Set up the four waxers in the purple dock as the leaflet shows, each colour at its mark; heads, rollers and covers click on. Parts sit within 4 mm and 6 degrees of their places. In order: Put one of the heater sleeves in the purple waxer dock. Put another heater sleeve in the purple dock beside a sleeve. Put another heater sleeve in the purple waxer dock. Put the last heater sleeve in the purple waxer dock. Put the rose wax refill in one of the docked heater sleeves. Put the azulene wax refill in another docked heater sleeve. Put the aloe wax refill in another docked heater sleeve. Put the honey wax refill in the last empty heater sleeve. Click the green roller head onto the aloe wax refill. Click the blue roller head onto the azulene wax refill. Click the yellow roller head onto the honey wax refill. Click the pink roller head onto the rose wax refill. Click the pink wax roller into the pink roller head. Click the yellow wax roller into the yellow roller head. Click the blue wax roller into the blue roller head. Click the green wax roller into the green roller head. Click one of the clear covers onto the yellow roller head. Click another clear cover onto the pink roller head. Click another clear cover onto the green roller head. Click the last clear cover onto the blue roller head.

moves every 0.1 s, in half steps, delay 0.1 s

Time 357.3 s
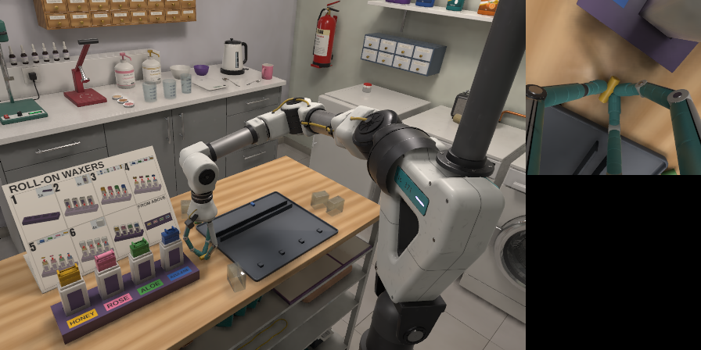C529 R468698473500600500431501572006t500485699i505504699m496504699e535602527

R503490497
R503476497
R503460500
R503436500
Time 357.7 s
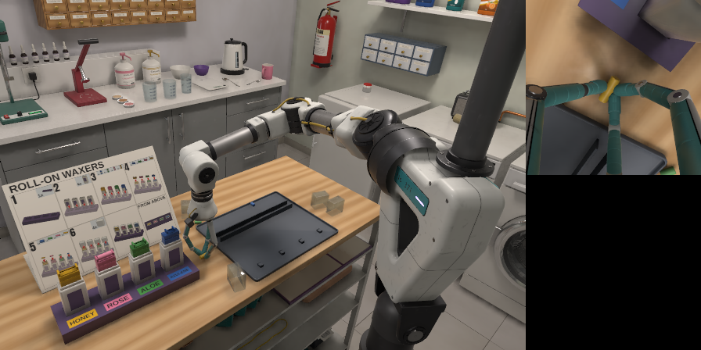C529 R468697473500600500431501572006t500485699i505504699m496504699e535602527

R503416500
R501406499
R503404497
R503404497
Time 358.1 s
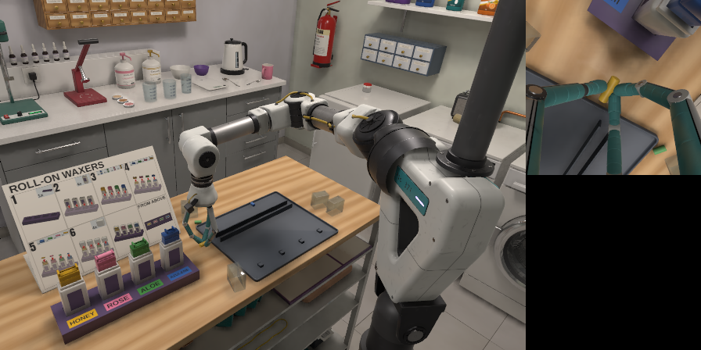C529 R468684473500600500431500572006t500485699i505504699m496504699e537597529

R501404496
R495408490
R489412485
R477418474
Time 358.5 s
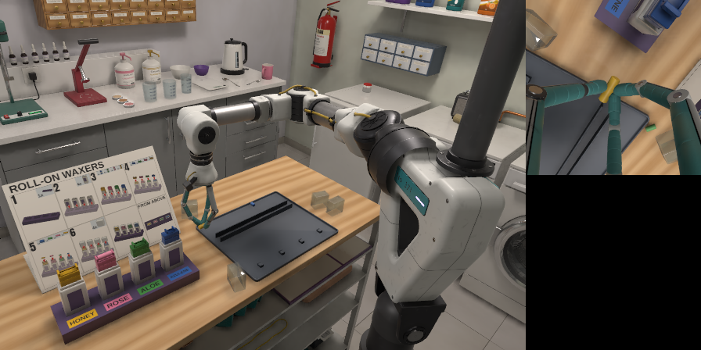C529 R468667473500600500431500572006t500485699i505504699m496504699e537594529

R469424466
R457434458
R451448453
R445464445
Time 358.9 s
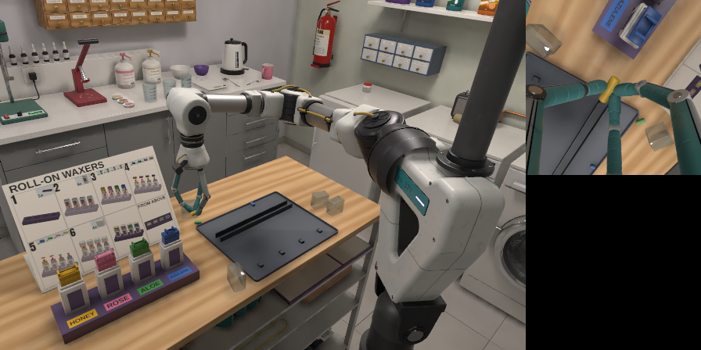C529 R462653468500600499431501572006t500485699i505504699m496504699e528595525

R440478441501502501500
R437490438
R436496437501502501500
R434498435
